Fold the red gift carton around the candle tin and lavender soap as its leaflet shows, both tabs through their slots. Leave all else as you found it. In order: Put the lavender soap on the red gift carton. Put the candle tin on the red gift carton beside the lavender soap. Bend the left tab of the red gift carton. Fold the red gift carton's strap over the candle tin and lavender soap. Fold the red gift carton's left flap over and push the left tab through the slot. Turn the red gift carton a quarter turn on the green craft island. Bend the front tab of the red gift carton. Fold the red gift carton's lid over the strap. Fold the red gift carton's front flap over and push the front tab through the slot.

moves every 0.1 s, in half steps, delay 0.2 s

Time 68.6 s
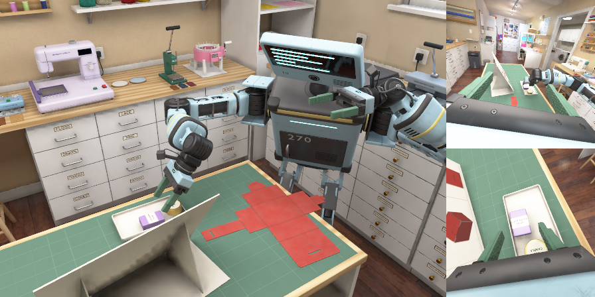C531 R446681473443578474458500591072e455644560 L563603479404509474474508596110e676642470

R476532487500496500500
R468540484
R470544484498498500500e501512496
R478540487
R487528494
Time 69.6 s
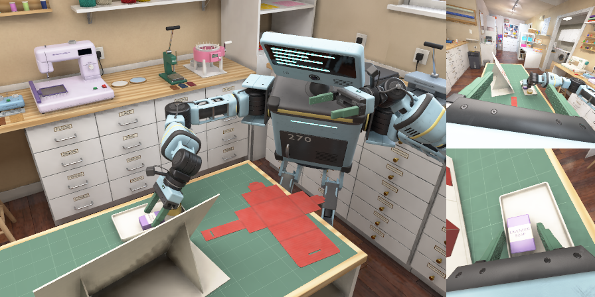C531 R438693468444577471455501589066e456648560 L564603479404508474474508596110e676642470

hold
hold
R496510503504502499500
R496510503504502499482
hold
hold
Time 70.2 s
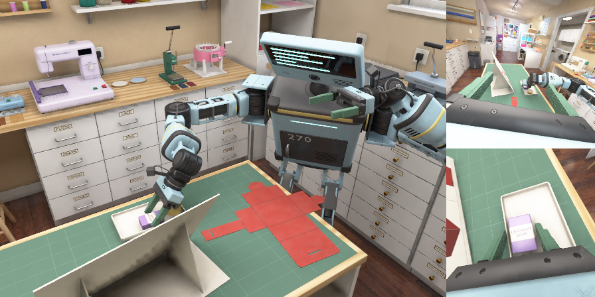C531 R438693468443577470455501589060e456648560 L564603479404508474474508596110e676642470

hold
hold
R498510502504500499493
R498510502504500499504
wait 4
R500498502
R505482503
R512460502500496500500
R525446503498492500500
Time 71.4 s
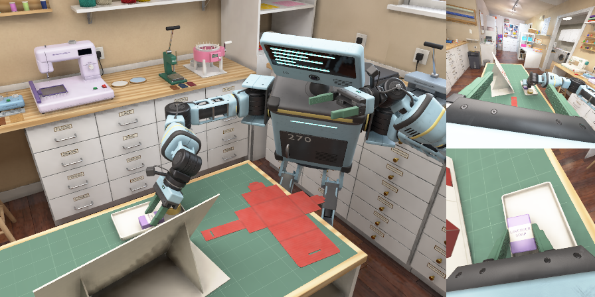C531 R438693468443577471455500589047e456648560 L563603479404508474474508596110e676642470

R545460504500484500500
R565478503500474502500
R577494505500466502500e493490519
R582500507500462500500
R586504506500462498500
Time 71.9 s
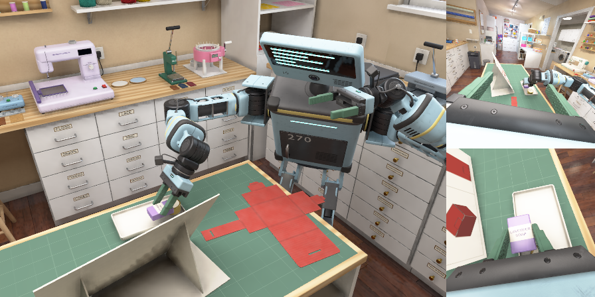C531 R448684469447577465444500583047e455645562 L563603479404508474474508596110e676642470

R586506506502462500500
R588504506500460500500
R588504506500460500500
R586504508500462500500
R588504508500462500500e503496494
